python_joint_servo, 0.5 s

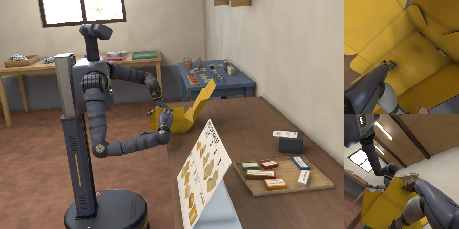R joints 1 27 -2 99 -52 75 95, 418 -135 875, 13 89 -43, 6 42 90, 96, tips 15 -12 123, 21 101 126, 4 107 126, -13 107 122, -28 105 102. L joints 65 34 -82 122 55 -93 81, 390 71 813, -39 3 -92, -92 6 39, 96, tips 15 36 106, 21 -130 107, 4 -131 107, -13 -131 104, -31 -125 83. Torso joints 631. Base. Camera 386 -2010 1517, 4 95 -31, 100 -6 -6
right.servo_j([0.011, 0.479, -0.028, 1.731, -0.913, 1.305, 1.660])
right.gripper.move(0.096)
right.move_thumb(0.015, -0.012, 0.123)
right.move_index(0.021, 0.101, 0.126)
right.move_middle(0.004, 0.107, 0.126)
right.move_ring(-0.013, 0.107, 0.122)
right.move_little(-0.028, 0.105, 0.102)
left.servo_j([1.132, 0.592, -1.436, 2.124, 0.961, -1.629, 1.408])
left.gripper.move(0.096)
left.move_thumb(0.015, 0.036, 0.106)
left.move_index(0.021, -0.130, 0.107)
left.move_middle(0.004, -0.131, 0.107)
left.move_ring(-0.013, -0.131, 0.104)
left.move_little(-0.031, -0.125, 0.083)
torso.move(0.631)
base.move(0.000, 0.000, 0.000)

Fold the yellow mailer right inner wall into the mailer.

right.servo_j([0.036, 0.485, -0.083, 1.785, -0.980, 1.231, 1.718])
right.move_thumb(0.015, -0.011, 0.123)
right.move_index(0.021, 0.105, 0.124)
right.move_middle(0.004, 0.108, 0.125)
left.servo_j([1.126, 0.590, -1.434, 2.093, 0.991, -1.617, 1.383])
left.move_thumb(0.015, 0.037, 0.106)
left.move_index(0.022, -0.130, 0.107)
left.move_middle(0.005, -0.136, 0.106)
